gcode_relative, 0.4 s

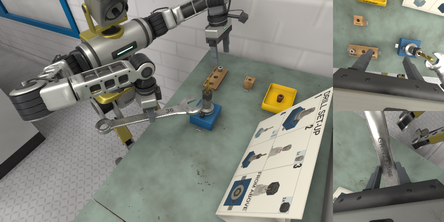R 363 -89 150, -2 -2 -100, -87 50 1, 37. L 395 250 243, 19 4 -98, 21 -98 0, 78. Base. Camera 807 -340 713, -55 39 -74, 66 74 -9

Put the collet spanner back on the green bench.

T1 G91 G1 X25.6 Y-16.7 Z-2.5 A-0.9 B0.4 C-23.5 S27.5
T2 G91 G1 X-1.1 Y37.6 Z-8.1 A1.6 B-7.0 C-0.2 S80.2
